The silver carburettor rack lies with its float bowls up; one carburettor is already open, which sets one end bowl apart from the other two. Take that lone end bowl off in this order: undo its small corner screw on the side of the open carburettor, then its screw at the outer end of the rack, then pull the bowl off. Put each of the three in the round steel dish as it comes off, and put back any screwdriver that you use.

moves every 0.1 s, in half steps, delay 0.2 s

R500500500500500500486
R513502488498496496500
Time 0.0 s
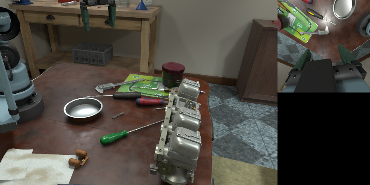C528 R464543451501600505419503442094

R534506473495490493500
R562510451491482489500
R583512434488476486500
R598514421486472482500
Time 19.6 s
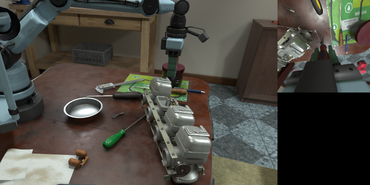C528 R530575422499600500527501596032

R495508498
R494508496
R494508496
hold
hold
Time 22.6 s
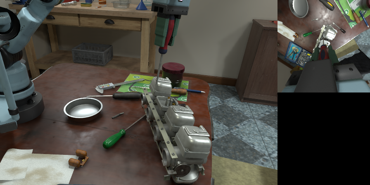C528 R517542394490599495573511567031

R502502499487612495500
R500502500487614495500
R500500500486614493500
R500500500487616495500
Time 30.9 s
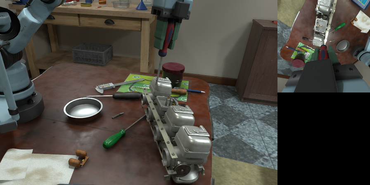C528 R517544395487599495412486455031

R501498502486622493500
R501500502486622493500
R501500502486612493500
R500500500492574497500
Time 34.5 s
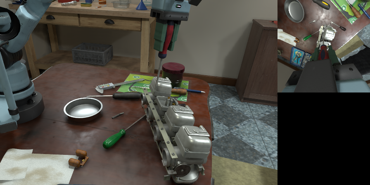C528 R518545395490599495578511561031

R502496499487608495500
R500498500486620493500
R500500500486620493500
R500500500486622493500
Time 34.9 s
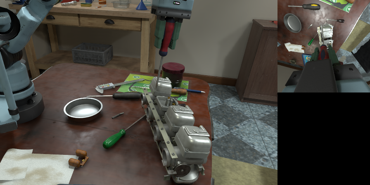C528 R518544395489599494598511514031

R500498500487620495500
R499500498485622495500
R499500498485622495500
R499500498484622493500
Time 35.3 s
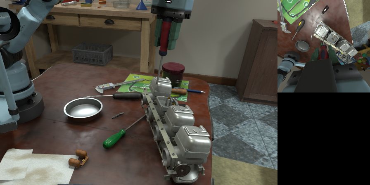C528 R518544395489599494575504434031

R500500500486620493500
R498500501486620493500
R498498501487622495500
R500498500487622495500
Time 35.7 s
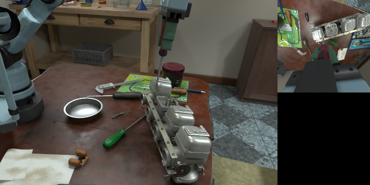C528 R518544395488599494499493400031

R500500500486620493500
R498500501484620493500
R498500501484622493500
R500498500486622493500
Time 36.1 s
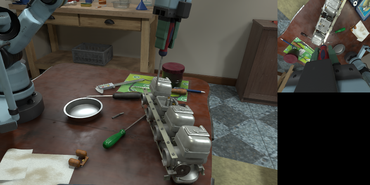C528 R518544395487599495424487437031

R500498500486620493500
R501500502487622495500
R501500502487622495500
R500500500484620493500
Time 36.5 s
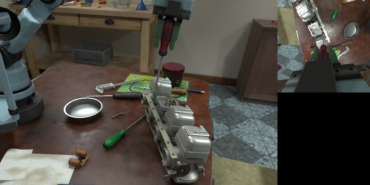C528 R518544395487599496402488518031

R500500500487596495500
R500500500494550496500
hold
R500498500500502500500
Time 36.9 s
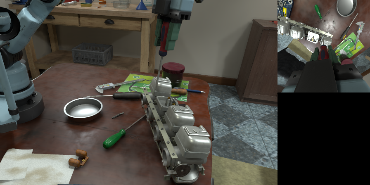C528 R518544395488599496440496580031

hold
hold
R498508501
R497514499500492500500
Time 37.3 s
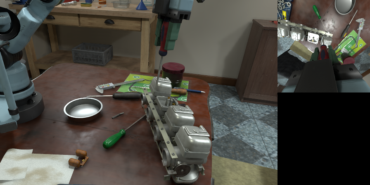C528 R518544395488599497442496581031

R497510499505452502500
R498502501511408506500
R500500500514384507500
R500500500516380507500
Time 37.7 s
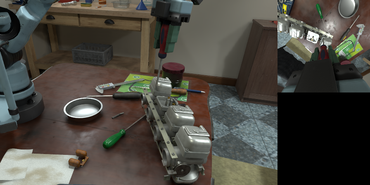C528 R517545395488599496426494566031

R500500500516378508500
R498500501516378507500
R498500501516380507500
R500500500514380507500
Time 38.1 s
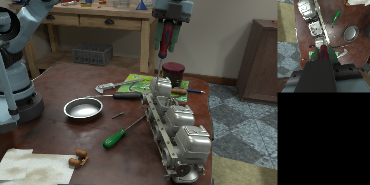C528 R517545395487599495402487487031

R500500500515380509500
R500500500515378509500
R499500498514378507500
R500500500514380507500
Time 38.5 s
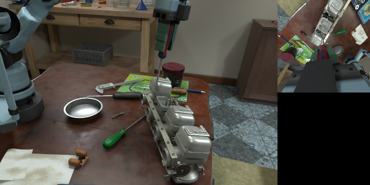C528 R517545395487599494447488416031

R500500500514378507500
R500500500514378507500
R500500500514378507500
R500500500514380507500
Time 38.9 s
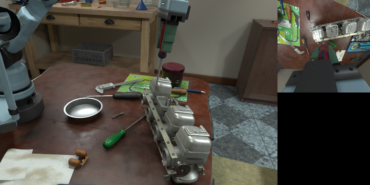C528 R517545395488599493529497404031

R500500500514378507500
R500500500514378507500
R500500500514378507500
R500500500514380507500
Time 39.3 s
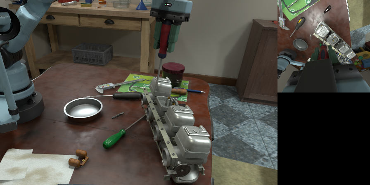C528 R518545395489599493592507460031

R500500500516378507500
R500498500514386507500
R501492502509426505500
R503486501503478501500
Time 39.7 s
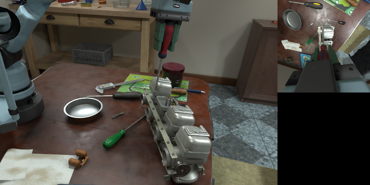C528 R518545395490599495589511544031

R503488501494542496500
R502496499489592494500
R500500500487616495500
R499500498487620495500
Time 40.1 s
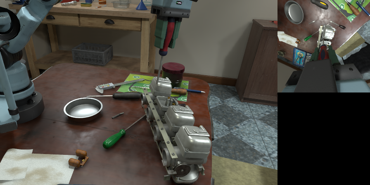C528 R518543395490599494589511544031

R500498500486622493500
R500500500484620493500
R500500500485620495500
R499500498487622495500
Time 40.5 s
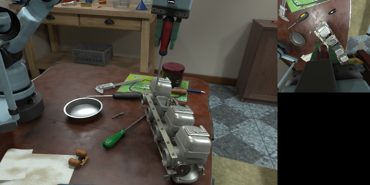C528 R518543395490599494592507461031

R499498498486622493500
R499498498484622493500
R498500501485622495500
R498500501487620495500
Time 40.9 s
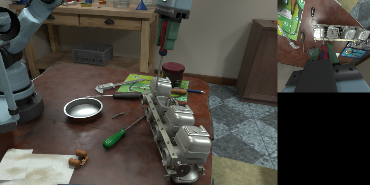C528 R518543395488599494531497405031

R498500501486620493500
R500500500486622493500
R500500500486622493500
R500498500486622493500
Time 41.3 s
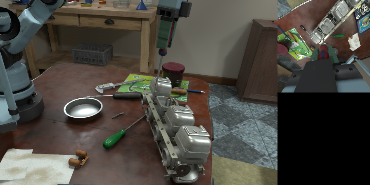C528 R518543395487599494448488415031

R499498503485620495500
R499500503485620495500
R500500500486620493500
R500500500486620493500
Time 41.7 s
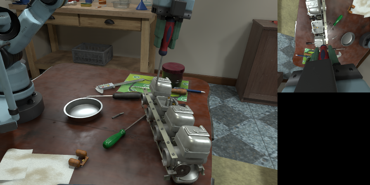C528 R518543395486599496402486486031

R500498500486620493500
R501500502487614495500
R500500500490574497500
R500500500496530500500
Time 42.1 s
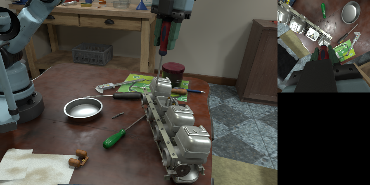C528 R518543395488599497425493566031

hold
hold
R500506500
R497512499502492499500
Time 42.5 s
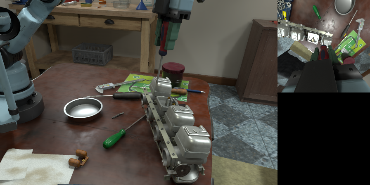C528 R518543395488599496442496581031

R497510499505452502500
R497504499510408504500
R498500501514384507500
R500500500516380507500
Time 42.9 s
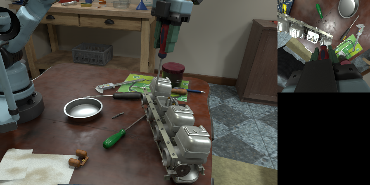C528 R517545395488599496426494566031

R500500500516378507500
R500500500514380507500
R500500500514380507500
R500498500514380507500
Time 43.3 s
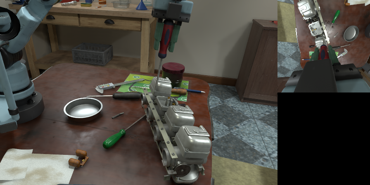C528 R517545395488599496402487487031

R500498500515380509500
R500500500515380509500
R500500500516380507500
R497500499516378507500
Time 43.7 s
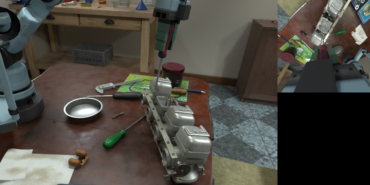C528 R517545395487599494446488416031

R500500500514378507500
R500500500514380507500
R500500500514380507500
R500500500514378507500
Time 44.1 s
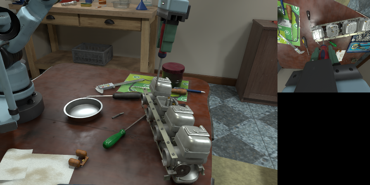C528 R517545395488599494529498404031

R500500500514378507500
R500500500514378507500
R500500500514378507500
R500498500514380507500
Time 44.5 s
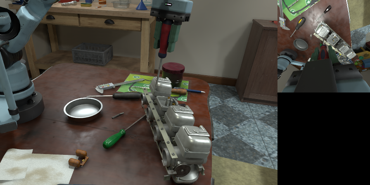C528 R518545395489599494591508460031

R500498500516378507500
R500498500513386505500
R501492502510426503500
R503486501502478499500
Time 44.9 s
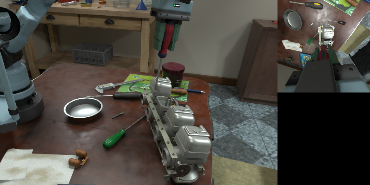C528 R518545395489599495589512544031

R502490499495542498500
R502496499490592496500
R500500500487616495500
R500500500484620493500
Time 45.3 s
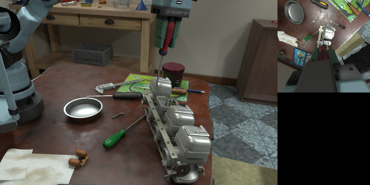C528 R518543395490599495589512544031

R500500500484620493500
R500498500486620493500
R499498498486622493500
R499500498487620495500
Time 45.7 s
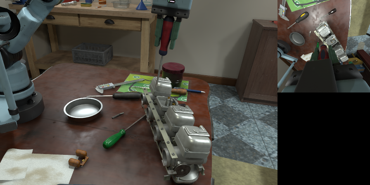C528 R518543395489599493592507461031

R499500498487622495500
R500500500487620495500
R498500501484622493500
R498500501484622493500
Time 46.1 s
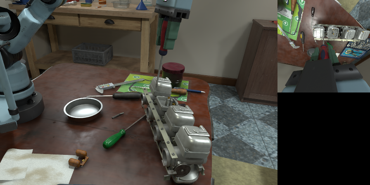C528 R518543395488599494531498405031

R498498501486622493500
R500498500487622495500
R500500500487622495500
R500500500486622493500
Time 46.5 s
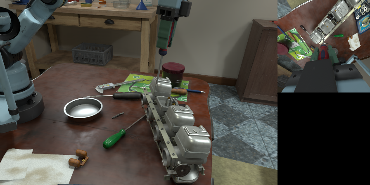C528 R518543395487599494448488415031

R500500500484622493500
R501498502484620493500
R499498503486620493500
R501500502486622493500
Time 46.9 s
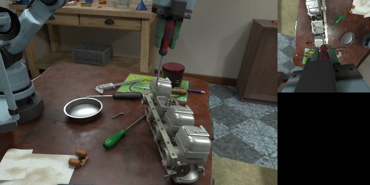C528 R518543395487599496402486486031

R500500500487622495500
R500500500487614495500
R500500500490574496500
hold
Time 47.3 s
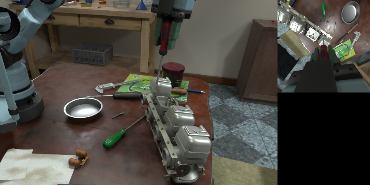C528 R518543395488599497425493566031

R500498500
R500498500500500500500
hold
hold
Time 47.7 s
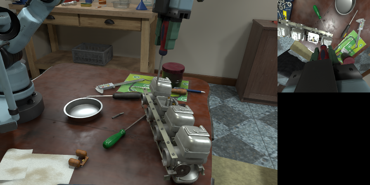C528 R518543395489599496442496581031

R498506501
R496514500503492501500
R497512499508452503500
R499504498511408506500
R500502500513386505500
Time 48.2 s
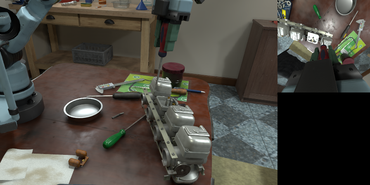C528 R517545395488599497438495578031

R500502500515380505500
R500502500516378507500
R500502500516378507500
R500500500516378507500
